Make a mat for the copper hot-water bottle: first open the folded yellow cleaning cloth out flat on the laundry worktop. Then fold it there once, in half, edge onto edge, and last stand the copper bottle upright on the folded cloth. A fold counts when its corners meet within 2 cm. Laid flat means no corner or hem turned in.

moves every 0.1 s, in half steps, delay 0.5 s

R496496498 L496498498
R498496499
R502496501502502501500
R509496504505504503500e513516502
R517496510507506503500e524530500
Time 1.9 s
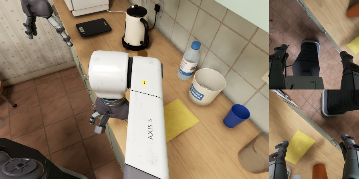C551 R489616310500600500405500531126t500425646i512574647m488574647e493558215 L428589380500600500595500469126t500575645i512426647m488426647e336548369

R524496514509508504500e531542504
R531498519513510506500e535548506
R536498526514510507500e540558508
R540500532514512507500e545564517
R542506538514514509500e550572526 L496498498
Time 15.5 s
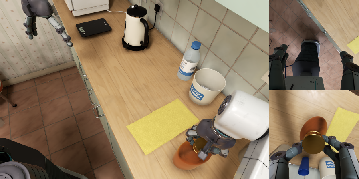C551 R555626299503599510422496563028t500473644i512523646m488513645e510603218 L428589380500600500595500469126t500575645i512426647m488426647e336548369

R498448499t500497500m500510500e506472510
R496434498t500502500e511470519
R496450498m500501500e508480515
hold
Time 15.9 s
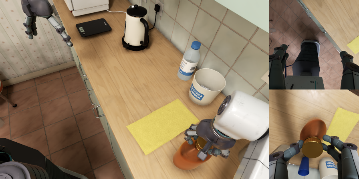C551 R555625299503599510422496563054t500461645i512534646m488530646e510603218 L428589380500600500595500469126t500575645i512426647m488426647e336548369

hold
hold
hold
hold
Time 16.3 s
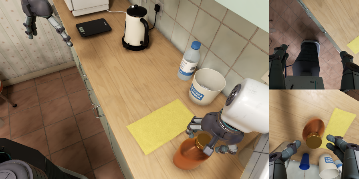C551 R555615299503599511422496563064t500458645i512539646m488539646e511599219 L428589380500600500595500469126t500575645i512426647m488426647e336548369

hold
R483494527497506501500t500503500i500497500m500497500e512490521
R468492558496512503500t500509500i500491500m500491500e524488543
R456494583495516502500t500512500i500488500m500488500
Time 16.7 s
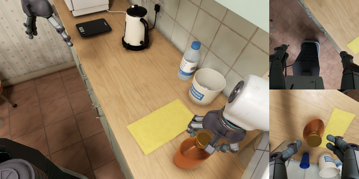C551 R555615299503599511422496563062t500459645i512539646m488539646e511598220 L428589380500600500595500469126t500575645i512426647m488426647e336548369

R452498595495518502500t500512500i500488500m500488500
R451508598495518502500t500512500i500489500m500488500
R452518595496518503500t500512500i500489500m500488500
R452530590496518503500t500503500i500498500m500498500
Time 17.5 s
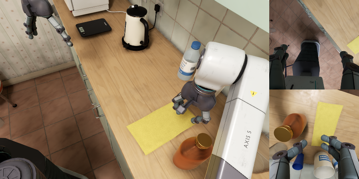C551 R543616325502600505434498575027t500478645i512522646m488521647e520597239 L428589380500600500595500469126t500575645i512426647m488426647e336548369

R473526551497510501500t500499501i500501501m500500501
R486510524t500504499i500496499m500496499
Rt500492503i500504502m500505502
R497496496
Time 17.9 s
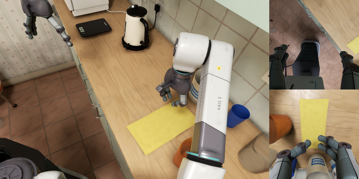C551 R534626343500600501444499583015t500484644i512517646m488516646e523600255 L428589380500600500595500469126t500575645i512426647m488426647e336548369

hold
Rt500498501
hold
Re501488503
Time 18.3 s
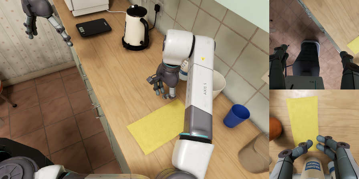C551 R531630351500600500448500585008t500488643i512513645m488512645e524602262 L428589380500600500595500469126t500575645i512426647m488426647e336548368

hold
Re500486500
R496496498e500484500
Re501478498
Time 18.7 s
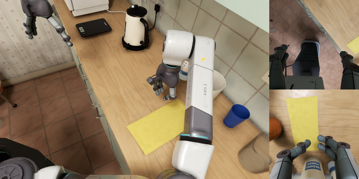C551 R531630351500600500448500585016t500483645i512516646m488516646e524602262 L428589380500600500595500469126t500575645i512426647m488426647e336548368

hold
Re499484502 Le506504501
Re500482500
Re498480499 Le507500499
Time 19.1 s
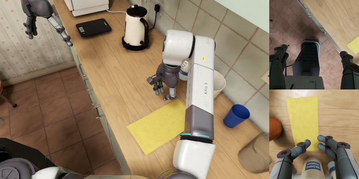C551 R531629351500600500448500585016t500483645i512516646m488516647e524599261 L428588380500600500595500469126t500575645i512426647m488426647e336547368

hold
Re499482502 Le504504500
hold
Re497476501 Le506504501
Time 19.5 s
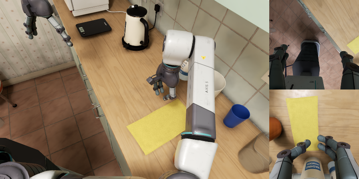C551 R531630351500600500448500585016t500483645i512516646m488516647e524596260 L428589380500600500595500469126t500575645i512426647m488426647e336548369

Re496478503
Re496474500
Re496478503
Re496476500
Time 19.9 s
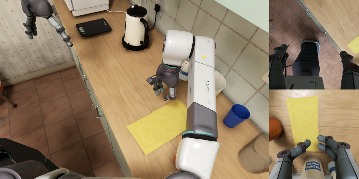C551 R531629351500600500448500585016t500483645i512516646m488516647e523592259 L428589380500600500595500469126t500575645i512426647m488426647e336547368

R496498498e495472502
Re494468504
Re494470504
Re493470501
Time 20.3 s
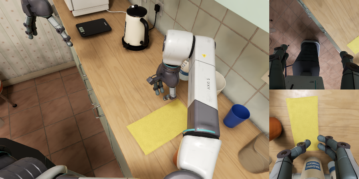C551 R531630351500600500448500585016t500483645i512516646m488516647e523589258 L428589380500600500595500469126t500575645i512426647m488426647e336548368

hold
hold
hold
R498520499e505516504
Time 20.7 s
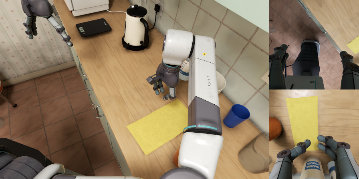C551 R531630351500600500448500585016t500483645i512516646m488516647e521582257 L428589380500600500595500469126t500575645i512426647m488426647e336548368

R496546498e508534502
R497570496e509540504
R498578499e508540502
R498584499e507538503
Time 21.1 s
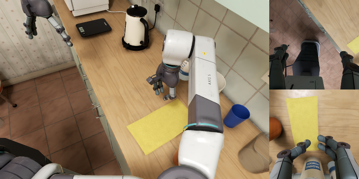C551 R531630351500600500448500585016t500483645i512516646m488516647e521580257 L428589380500600500595500469126t500575645i512426647m488426647e336548368

R496582498e506532505
R496574498e506526505
R497566496e505522507
R499550497e503516508
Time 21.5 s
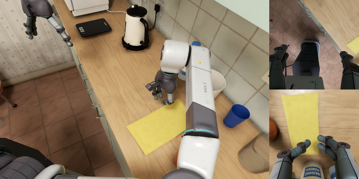C551 R531643351500600500448500585016t500483645i512516646m488516647e522588257 L428589380500600500595500469126t500575645i512426647m488426647e336547368

R498536499e501514507 Le507506503
R497516501e501508507
R496502498
hold
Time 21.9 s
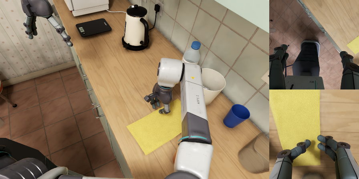C551 R531659351500600500448500585016t500483645i512516646m488516647e523594257 L428589380500600500595500469126t500575645i512426647m488426647e336548368

hold
R499508497
R500518496
R500520496
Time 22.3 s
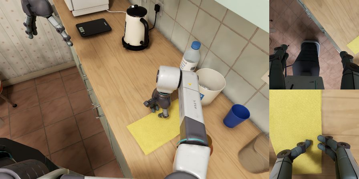C551 R531665351500600500448500585016t500483645i512516646m488516647e523596257 L428589380500600500595500469126t500575645i512426647m488426647e336548369

R497512496
R497506496
hold
Ri500501501
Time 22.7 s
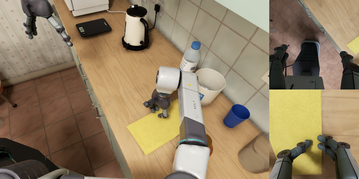C551 R531667351500600500448500585016t500483645i512516646m488516647e523597257 L428589380500600500595500469126t500575645i512426647m488426647e336548369

Rm500501501
hold
Rm500502501
R497504496
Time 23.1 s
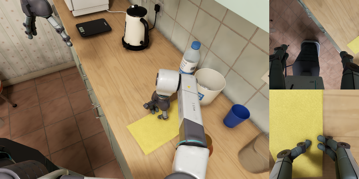C551 R531668351500600501448499585016t500483645i512516646m488515646e523597257 L428589380500600500595500469126t500575645i512426647m488426647e336548369

R497502496t500499501
Ri500502501
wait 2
R489502510498502499500i500502501m500503501
R478502527
R464502547500502500500
R456502559500502500500
R451502565500504500500
R452502563i500503502
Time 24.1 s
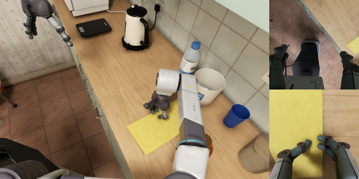C551 R531668351500600500448500585016t500483646i512516646m488516646e523596258 L428589380500600500595500469126t500575645i512426647m488426647e336548369

R452502563500504500500
R451502565m500503502e485482577
R451502565500502500500e482484575
R451502565500502500500t500500499i500505501e479490576
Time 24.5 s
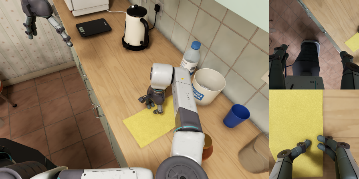C551 R524668361500600500449500586016t500482646i512516646m488516646e523593270 L428589380500600500595500469126t500575645i512426647m488426647e336548369

R450502567500504500500m500504501e475496579
R452502563e474498574
R451502565500504500500e469496574
R452502563
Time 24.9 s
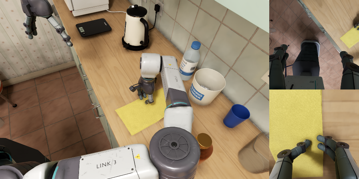C551 R516668373500600499451500587016t500482646i512515647m488516646e522590281 L428589380500600500595500469126t500575645i512426647m488426647e336548369

R457502557
R462502546500502500500
R474502532m500504501
R481502522
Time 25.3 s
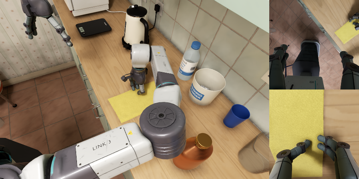C551 R506667388500600499453500588017t500482645i512516647m488516647e516588299 L428589380500600500595500469126t500575645i512426647m488426647e336548369

R489502510
Rm500504502
Ri500502501m500502501
Rt500503499i500498499m500498499
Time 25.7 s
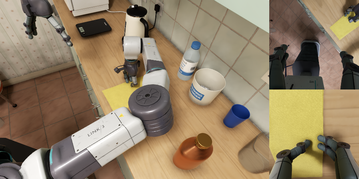C551 R499668398500600499455501589017t500482645i512516646m488516646e511588307 L428589380500600500595500469126t500575645i512426647m488426647e336548369

Rt500508497i500494498m500494498
Rt500515494i500488496m500489496
Rt500520491i500484494m500484494
Rt500516492i500486494m500486494
R496498498t500511495i500489496m500489496
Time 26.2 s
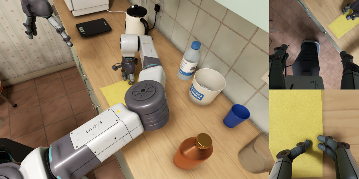C551 R497668401500600500455500589017t500482645i512516646m488516646e510588310 L428589380500600500595500469126t500575645i512426647m488426647e336548369

R496500498
R498502499i500492497m500492497
R498502499t500509496i500491497m500492497
Rm500492497
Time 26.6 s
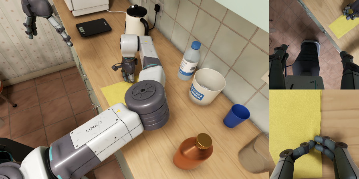C551 R497668401500600499455500589000t500498639i512504642m488504642e510588310 L428589380500600500595500469126t500575645i512426647m488426647e336548369

R496504498i500491496m500491497
Rt500510495i500490495m500491496
Rm500491496
R499504497
Rt500510495
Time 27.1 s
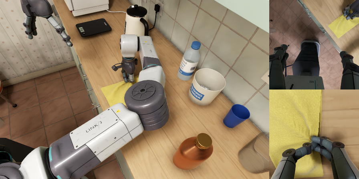C551 R497668401500600499455500589000t500500639i512501643m488501642e510588310 L428589380500600500595500469126t500575645i512426647m488426647e336548369

Ri500489495
Rm500491495
Rt500511494
Rm500490495
R497504496
R498496499
R499490497i500488495
R498484495
R498470495m500490495
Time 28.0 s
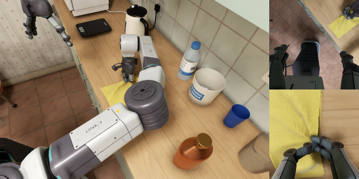C551 R497668402500600500455500589000t500501640i512501643m488500643e510588310 L428589380500600500595500469126t500575645i512426647m488426647e336548369

R498460495t500512493m500489495
R498460495501500498500i500489494
R498468495
R499480497i500488494m500489494
R499490497
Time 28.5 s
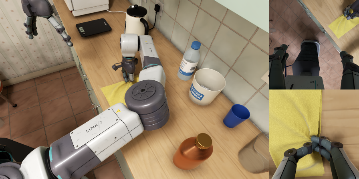C551 R497667401500600499455501589000t500501640i512500643m488500643e510587310 L428589380500600500595500469126t500575645i512426647m488426647e336548369

hold
Rt500513493
hold
hold
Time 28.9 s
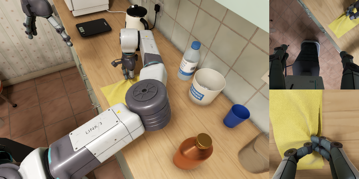C551 R497660401500600500455500589000t500501640i512500643m488500644e510585308 L428589380500600500595500469126t500575645i512426647m488426647e336548369

R503478484t500513492m500488494
R512458470i500488494
R522438455
R526430441
R531434431i500487493
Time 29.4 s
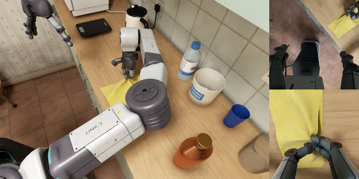C551 R497659400500600500455501589000t500502641i512500644m488500644e510585308 L428589380500600500595500469126t500575645i512426647m488426647e336548369

R534446425
R538460421
R540474417
R541494415e520518421
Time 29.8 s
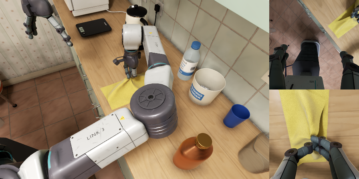C551 R502649392500600500455500589000t500502641i512499644m488500644e514582298 L428589380500600500595500469126t500575645i512426647m488426647e336548369

R541510413e517524424
R539528414e513532426
R536540420
R532556429
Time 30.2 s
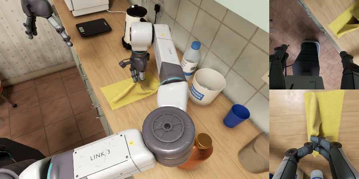C551 R509641378500600500455500589000t500502641i512499644m488500644e519581286 L428589380500600500595500469126t500575645i512426647m488426647e336548369

R528562440
R522564453
R514556467
R506546478
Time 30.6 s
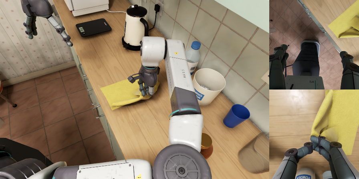C551 R518646358500600500455500589000t500502641i512499644m488500644e523589264 L428589380500600500595500469126t500575645i512426647m488426647e336548369

R502536486
R501516494
hold
R498496499
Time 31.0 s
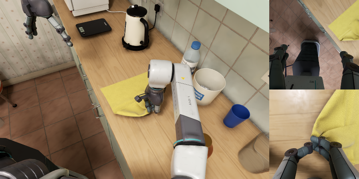C551 R524659348500600500455500589000t500502641i512499644m488500644e523597254 L428589380500600500595500469126t500575645i512426647m488426647e336548369

hold
Ri500488493 Lt500497500i500503500m500503500
Rt500505497i500496497m500496497 L503504499501508498500t500492500i500509500m500509500
R496496498t500488502i500512501m500511501 L511512501502518496500t500488500i500512500m500512500
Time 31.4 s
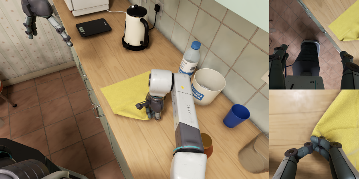C551 R524665347500600500455501589000t500502641i512499644m488500644e523598253 L428589380500600500595500469126t500575645i512426647m488426647e336548369

Rt500482504i500517502m500521503 L519522502502528496500t500489500i500511500m500511500
R498494499t500476505i500515502 L524526505503534495500t500492500i500511500m500511500
R498478499500498500500i500516502m500515502 L528530507503536495500t500494500i500511500m500511500
R498458504500494500500i500510501 L528528507503536495500t500495500i500511500m500511500
R498438513500488500500 L527528504503538495500t500494500i500511500m500511500
R499430526500484500500 L527528504503538495500t500493500i500511500m500511500
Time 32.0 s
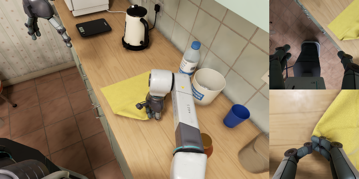C551 R524665347500600500455501589000t500500640i512503644m488503644e523598253 L430591380501600500592499461111t500565646i512437647m488437647e337550370

R496434545500480500500m500501500 L526530506503538495500t500492500i500511500m500511500
R496448560501476498500 L526530506503536493500t500491500i500512500m500512500
R496460569501474498500 L526530506503536493500t500491500i500512500m500512500
R496466573501476498500 L527528504503538495500t500491500i500512500m500512500
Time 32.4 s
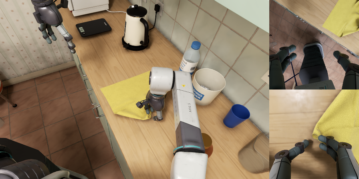C551 R525659347500600500453500588027t500477645i512521646m488521647e523597254 L437597382504600501579497438090t500557646i512450647m488450647e341555372

R497466576500476500500 L529528505503538495500t500492500i500512500m500512500
R497468576500476500500 L529528505503538495500t500490500i500506500m500506500
R496468573503476499500 L526528506503536495500t500488500i500505500m500505500
R495468575503476499500 L526528506503538495500t500488500e527524500
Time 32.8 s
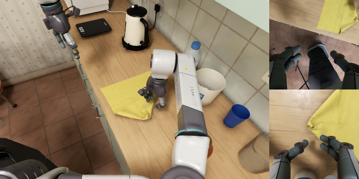C551 R525648358501600500439500580029t500477645i512522646m488522647e523590265 L443604383509600501559496419067t500547646i512464647m488464647e345560374

R497468576503476499500 L527528504503538493500t500497499i500504499m500504499
R498470574501478498500e469482583 L527528504503536493500t500490497i500509498m500509498
R496468573501478498500e465480583 L526528506503536495500t500497500i500501500m500501500
R495466575501476498500 L529528505503538495500t500491498i500504499m500504499
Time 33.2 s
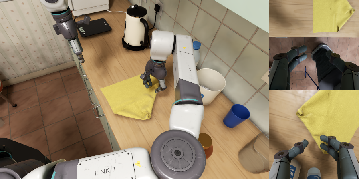C551 R525641374500600500427501568029t500477645i512522646m488522647e521585281 L450610385512599500535496406044t500536646i512475647m488475647e349565375

R495468575503476499500 L527530504503538495500t500500501i500496501m500496501
R498470574503476499500 L526530506503536495500
R498474564501480498500 L522524506503530495500t500502501
R497476552501484498500 L519520502503526495500
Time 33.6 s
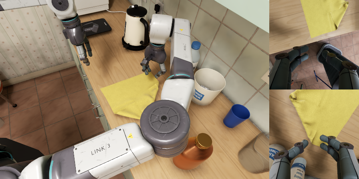C551 R525636390500600500416500555029t500477645i512522646m488522647e515581297 L456617386516599498508497400027t500525645i512481646m488481646e354570375

R495480538501488498500 L513512502502520496500
R495486524503492499500 L507508499501514498500
R496492509 L504502497501508498500
R498496499501498498500
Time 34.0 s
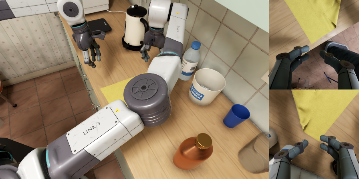C551 R524631404500600501409500541029t500477645i512522646m488522647e508580310 L462623387518598495485498401027t500523645i512479646m488479646e358575375

R497496496
hold
hold
hold
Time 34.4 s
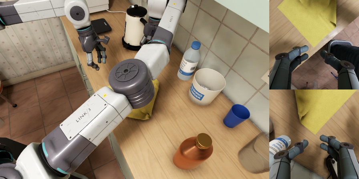C551 R524627414501600502405500532029t500477645i512522646m488522647e499581322 L465627388519598493469499405028t500523645i512478647m488478647e362579374

R495498496 L495496497
R496498494 L493494497
hold
hold
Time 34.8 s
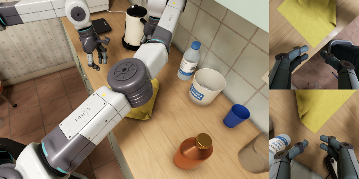C551 R524627414501600502405501531029t500477645i512522646m488522647e498581322 L466627388520598493468500405028t500523645i512478647m488478647e361579374

hold
R495500496 L496500498
R495510497e497520512 L496510498e507522503
R496526498499500502500e502536514 L496526500e508542511
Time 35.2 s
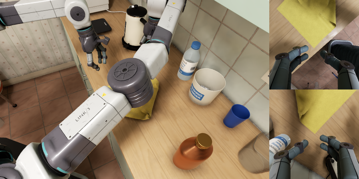C551 R524627413501600502405501532029t500477645i512522646m488522647e499581322 L465626388520598493469500405028t500523645i512478647m488478647e361578374

R498544499e509550513 L497542501e507556517
R500550500e515554510 L498548504497500501500e508560520
R498546499e519554507 L497546501e508560521
R496534498e516550508 L496534498e506554520
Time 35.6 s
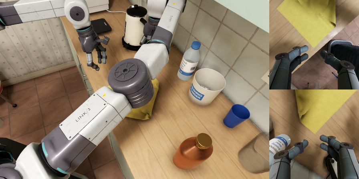C551 R524628413501600502405501532029t500477645i512522646m488522647e499581321 L465627388520598493469500405029t500523645i512478647m488478647e361579374

R495530496500500500500e514550509 L495530497e504550520
R495532496e513550511 L495532496e507550519
R497536496e513552511 L496536498e507552519
R497532496e513548511 L498532499e507548517
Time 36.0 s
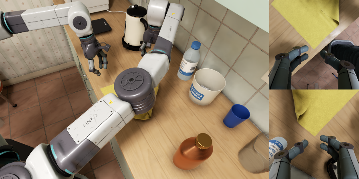C551 R524638414500600501405500532029t500477645i512522646m488522647e502589322 L465637389519598492469498405029t500523645i512478647m488478647e361588378

R496532498e513550511 L498532499e507550519
R496532498e515554511 L497534496e508554521
R497536496e517562510 L496538498e507560523
R497532496e517562510 L496534498e507558523
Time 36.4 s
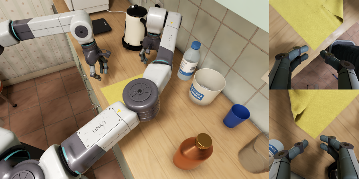C551 R524647414500600501405500532029t500477645i512522646m488522647e508601321 L465646388519598492468498405029t500523645i512478647m488478647e361601384

R495530496e517564510 L495532496e507560523
R495522496501500498500e516564512 L495524493503500499500e509556522
R496506494e512552512 L496510494e509544518
R496492494e504528511 L496496494e508522506
